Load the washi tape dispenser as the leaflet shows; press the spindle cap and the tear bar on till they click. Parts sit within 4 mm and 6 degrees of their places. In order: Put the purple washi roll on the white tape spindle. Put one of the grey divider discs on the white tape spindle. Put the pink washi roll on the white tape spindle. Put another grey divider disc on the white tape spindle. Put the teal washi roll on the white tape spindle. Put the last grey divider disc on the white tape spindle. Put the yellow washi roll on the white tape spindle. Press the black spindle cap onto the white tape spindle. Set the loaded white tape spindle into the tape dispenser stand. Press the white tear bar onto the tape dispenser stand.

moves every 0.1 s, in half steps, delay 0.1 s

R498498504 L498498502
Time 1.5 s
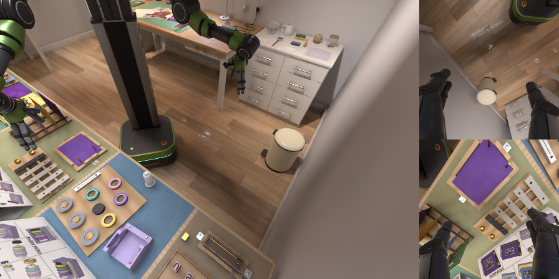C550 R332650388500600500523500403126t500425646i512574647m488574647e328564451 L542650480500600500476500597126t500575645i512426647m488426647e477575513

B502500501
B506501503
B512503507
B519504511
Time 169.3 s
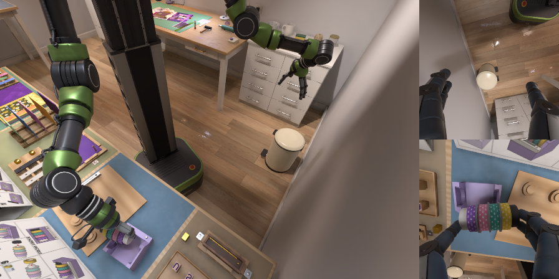C550 R433661298500600500407500536093t500445646i512556647m488555647e401587388 L613650469500600500442500582126t500575645i512426647m488426647e541575476

R510508466
R510512466
R507514472
R505516480
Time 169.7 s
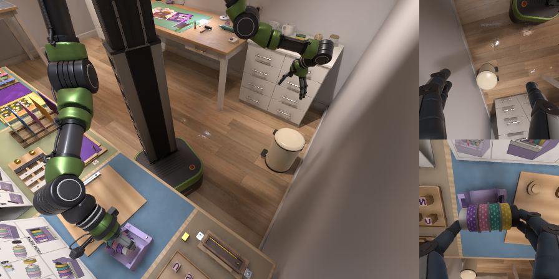C550 R435663292500600500412500547093t500445646i512556647m488555647e403584383 L613650469500600500442500582126t500575645i512426647m488426647e541575476

R503512488
R500506494
R498502498
hold
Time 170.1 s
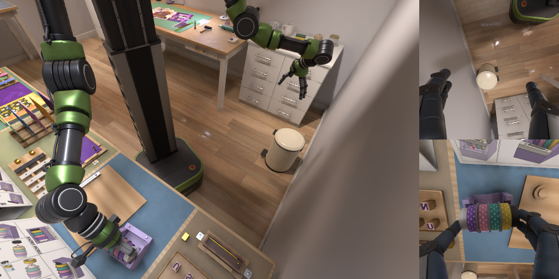C550 R436666289500600500412500547093t500445646i512556647m488555647e404581378 L613650469500600500442500582126t500575645i512426647m488426647e541575476

hold
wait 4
R498496502500502500500
hold
hold
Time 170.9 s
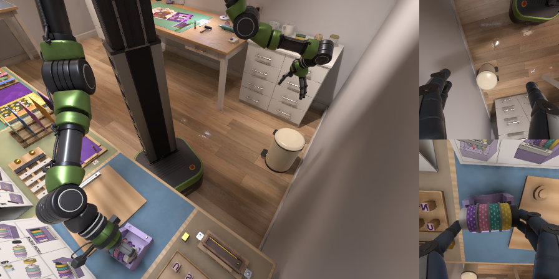C550 R436666289500600500412500548093t500445646i512556647m488555647e404581378 L613650469500600500442500582126t500575645i512426647m488426647e541575476

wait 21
Rt500514501
hold
hold
Rm500489500
hold
hold
hold
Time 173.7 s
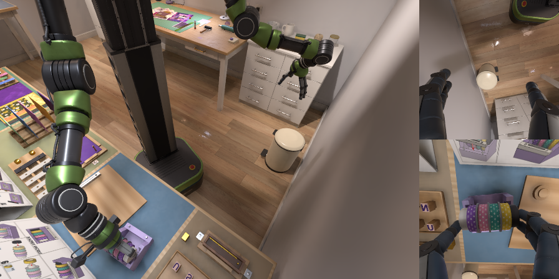C550 R436666289500600500412500548093t500445646i512556647m488555647e404581378 L613650469500600500442500582126t500575645i512426647m488426647e541575476

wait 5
R500500502500498500500
hold
R500502502498496498500
R500500504498496498500
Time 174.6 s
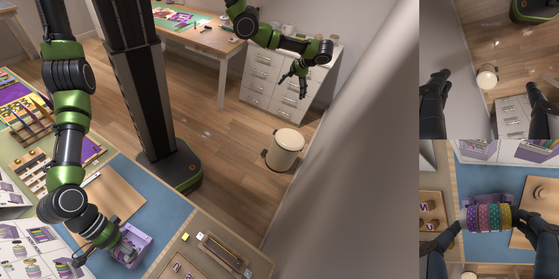C550 R436666289500600500412500547093t500445646i512556647m488555646e404581378 L613650469500600500442500582126t500575645i512426647m488426647e541575476

hold
R500500504500498500500
hold
hold
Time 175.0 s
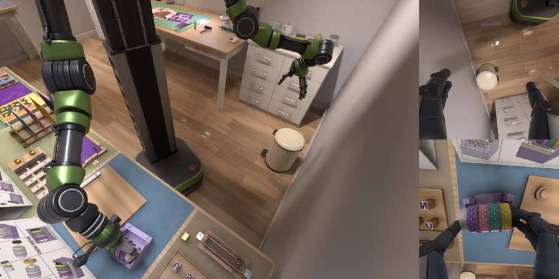C550 R436667290501600500411501546093t500445646i512556647m488555646e404581378 L613650469500600500442500582126t500575645i512426647m488426647e541575476

R498496502
hold
hold
hold
hold
hold
hold
hold
hold
hold
hold
hold
hold
Rm500488501
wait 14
R498498502
hold
hold
R498500502
hold
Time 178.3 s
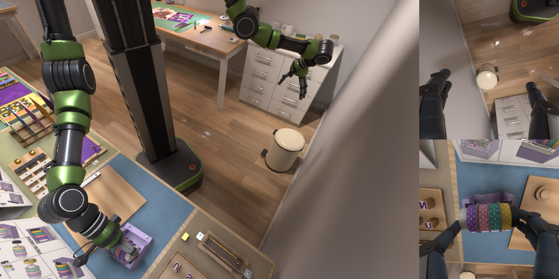C550 R436667290500600500411500546093t500445646i512556647m488555646e404581378 L613650469500600500442500582126t500575645i512426647m488426647e541575476

R498502502
R498502502
R498502502
R498502502
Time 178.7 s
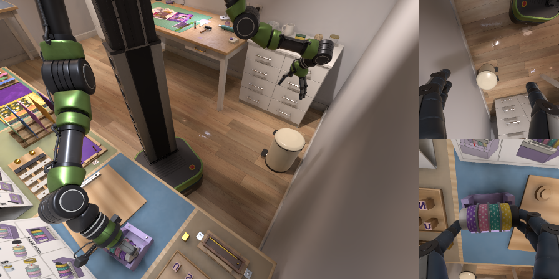C550 R436668290500600500411500546093t500445646i512556647m488555646e404581378 L613650469500600500442500582126t500575645i512426647m488426647e541575476

R498504502
R498506500
R498506500
R498506500
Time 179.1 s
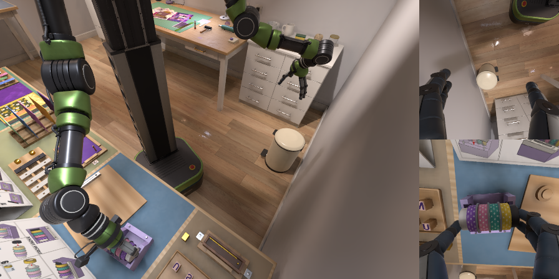C550 R436669290500600500411500546093t500445646i512556647m488555647e404581377 L613650469500600500442500582126t500575645i512426647m488426647e541575476

R498506502
R498506502
R498506502
R498508502
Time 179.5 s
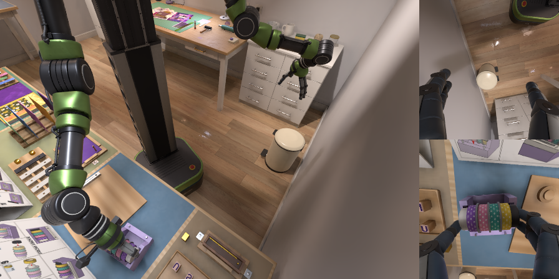C550 R436670289500600500411500546093t500445646i512556647m488555647e404580376 L613650469500600500442500582126t500575645i512426647m488426647e541575476

R498506502
R498504502
R498504502
hold
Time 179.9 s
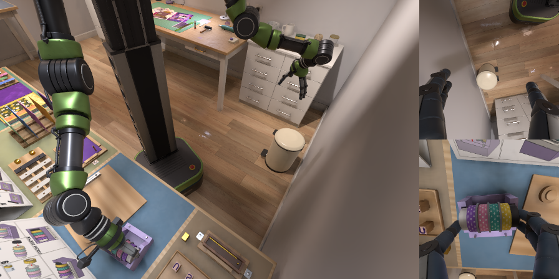C550 R436672290500600500411500546093t500445646i512556647m488555647e404579375 L613650469500600500442500582126t500575645i512426647m488426647e541575476

R498502502
hold
R498500502
hold
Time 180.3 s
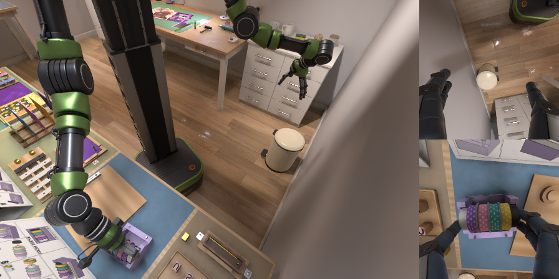C550 R436673290500600500411500546093t500445646i512556647m488555647e404579375 L613650469500600500442500582126t500575645i512426647m488426647e541575476

hold
hold
hold
hold
R498496502
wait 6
Ri500489501
hold
Rt500512501i500491501m500491501
Rt500504500i500497500m500497500
Rt500499500i500501500m500501500
Rt500498500i500502500m500502500
Rt500497500i500503500m500503500
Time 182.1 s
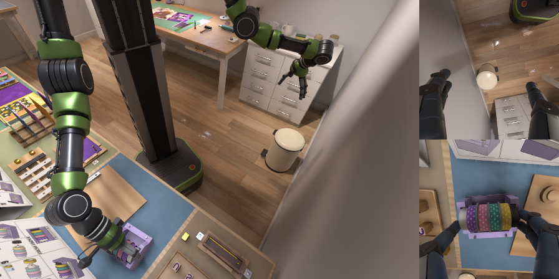C550 R436673290500600500411500546096t500443645i512557647m488556646e404579375 L613650469500600500442500582126t500575645i512426647m488426647e541575476

Rt500496500i500504500m500504500
Rt500494500i500505500m500506500
hold
hold
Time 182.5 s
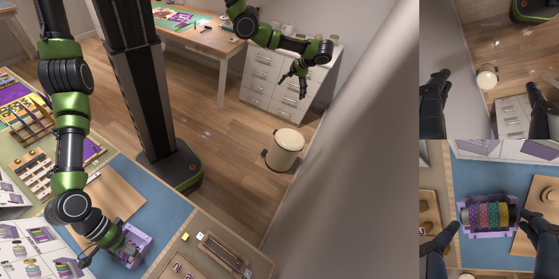C550 R436672290500600500411500546106t500438646i512561647m488561647e404579375 L613650469500600500442500582126t500575645i512426647m488426647e541575476

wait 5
R498494502496500498500
R498490504492500498500
R498480506486500497500
R498470506480498497500
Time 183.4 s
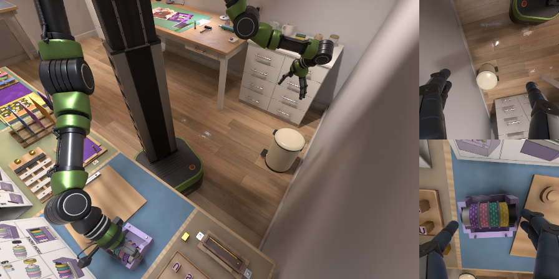C550 R436672289501600498411502546109t500436645i512562647m488563647e404580377 L613650469500600500442500582126t500575645i512426647m488426647e541575476

R498462508478490501500
R496462510478480505500
R493466512481470513500
R491472512483466517500
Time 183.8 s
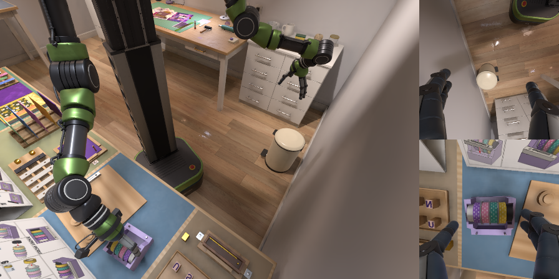C550 R436666290501599486409507540109t500436645i512562647m488563647e402586387 L613650469500600500442500582126t500575645i512426647m488426647e541575476

R489476514485464519500
R485480517487464519500
R481482519489462520500
R479486521489462522500
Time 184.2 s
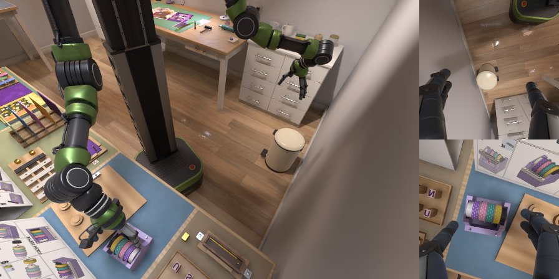C550 R434662292495597475402499519109t500436645i512562647m488563647e402589392 L613650469500600500442500582126t500575645i512426647m488426647e541575476

R477490523491462522500
R477496525493462522500
R477498525495462522500
R477502525495462522500
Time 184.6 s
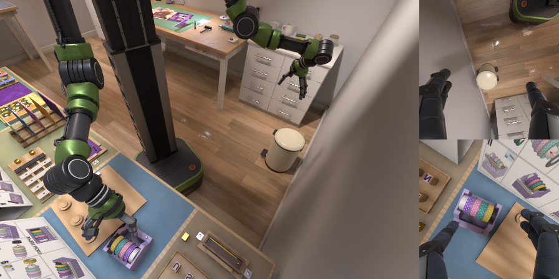C550 R431660296489594468401487496109t500436645i512562647m488563647e401590397 L613650469500600500442500582126t500575645i512426647m488426647e541575476

R475502525497462522500
R475502527497462522500
R475502529497462522500
R475504529497462522500
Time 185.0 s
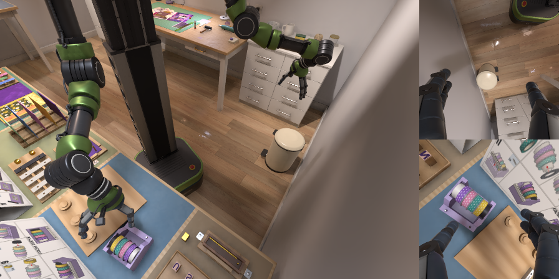C550 R427660300485591462407473474109t500436645i512562647m488563647e400591401 L613650469500600500442500582126t500575645i512426647m488426647e541575476

R475502529499462522500
R473502529499462522500
R473502531501460520500
R471502531501460520500
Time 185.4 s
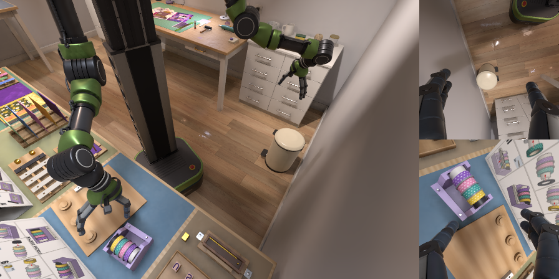C550 R423661305482588457420461454109t500436645i512562647m488563647e399593405 L613650469500600500442500582126t500575645i512426647m488426647e541575476

R471502531501460518500
R469502531501460518500
R468502533503460518500
R468502535505460518500
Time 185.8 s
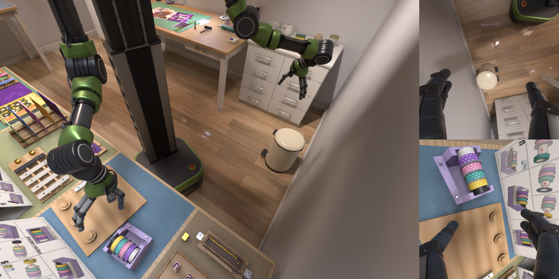C550 R418661311483587453439453436109t500436645i512562647m488563647e398594410 L613650469500600500442500582126t500575645i512426647m488426647e541575476

R468502535505460518500
R468504533505460518500
R466502532505460516500
R466502534507460516500
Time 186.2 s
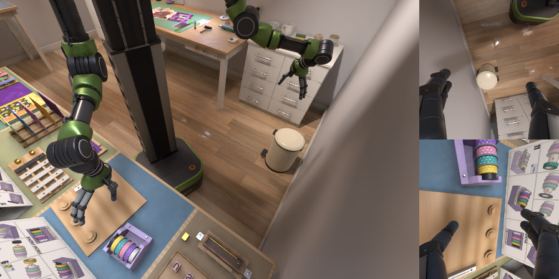C550 R413662317486586451462450422109t500436645i512562647m488563647e397594414 L613650469500600500442500582126t500575645i512426647m488426647e541575476

R466500534509460516500
R466502536509460516500
R464502536511460515500
R462502538511460513500
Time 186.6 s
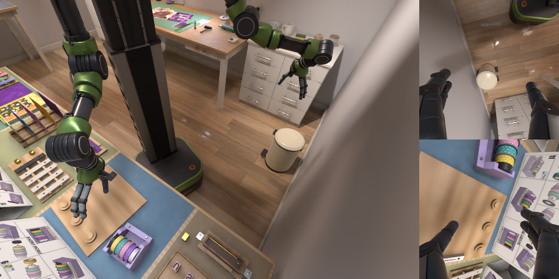C550 R407662323490587452488451414109t500436645i512562647m488563647e396595419 L613650469500600500442500582126t500575645i512426647m488426647e541575476

R462502538513460513500
R460502540513460513500
R460502540513460513500
R460504540513460513500
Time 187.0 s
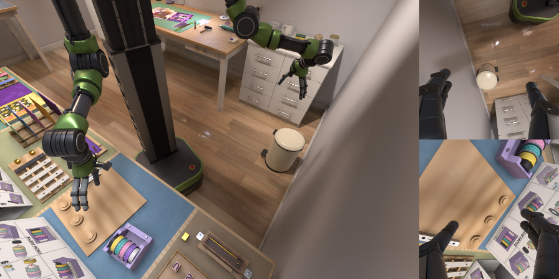C550 R401663330494590457514458410109t500436645i512562647m488563647e395595423 L613650469500600500442500582126t500575645i512426647m488426647e541575476

R460504540516460511500
R460504542518460511500
R460506540518462509500
R460508538520462509500
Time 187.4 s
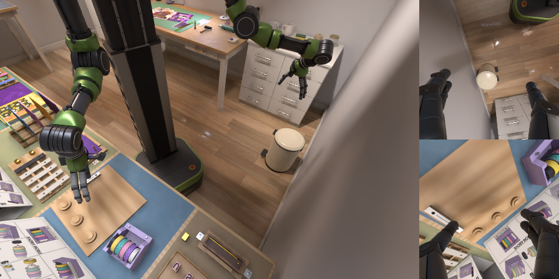C550 R394663337498593464539468414109t500436645i512562647m488563647e394595427 L613650469500600500442500582126t500575645i512426647m488426647e541575476

R462512536522462509500
R464516536522462509500
R466518534524464507500
R468520533524464507500
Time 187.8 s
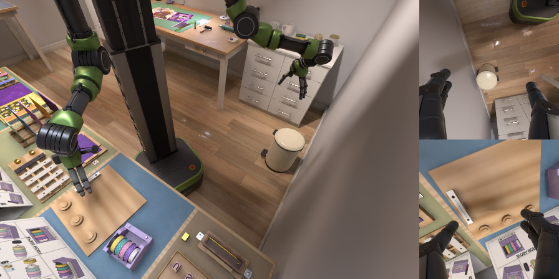C550 R388665344501597476560480422109t500436645i512562647m488563647e394595429 L613650469500600500442500582126t500575645i512426647m488426647e541575475

R471522529526464507500
R475526527524468505500
R475530527522480503500
R477530525518494501500
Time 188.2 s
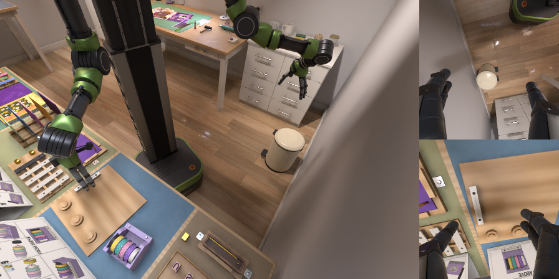C550 R383669350501600491576494435109t500436645i512562647m488563647e394595428 L613650469500600500442500582126t500575645i512426647m488426647e541575475

R479524521512502501500
R485518515
R492510510504502500500
R496504506
